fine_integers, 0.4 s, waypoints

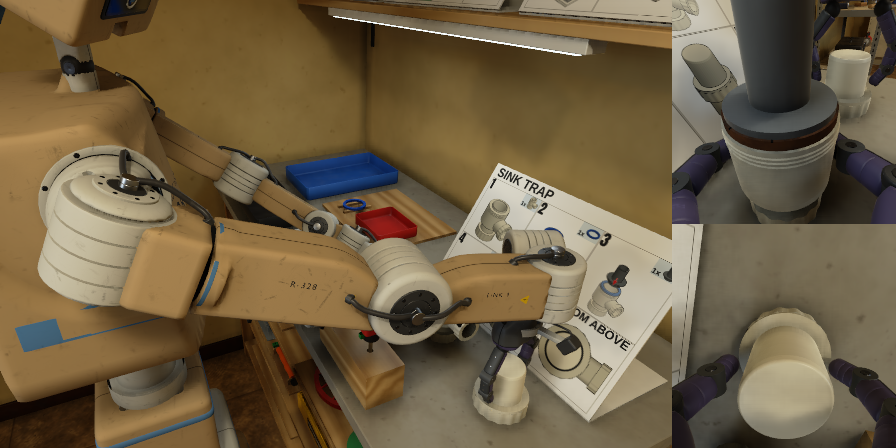R 524 -296 52, 0 0 -100, -96 -26 0, 71, tips 0 -44 146, 0 44 146. L 539 -113 59, 45 -86 -26, -89 -46 0, 62, tips 0 39 145, 0 -40 147. Base. Camera 63 -688 624, 36 81 -47, 91 -41 -1
52411,-29626,5177,-24965,19050,53,7143,0,-4420,14592,0,4383,14629,53886,-11336,5925,17891,-10867,13685,6176,0,3874,14541,0,-3962,14654,0,0,0

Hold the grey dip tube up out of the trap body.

52549,-29456,5241,-24968,19043,57,7003,0,-4323,14590,0,4340,14628,53894,-11321,5935,17885,-10848,13682,4700,0,736,13604,0,830,12859,16,-2,0
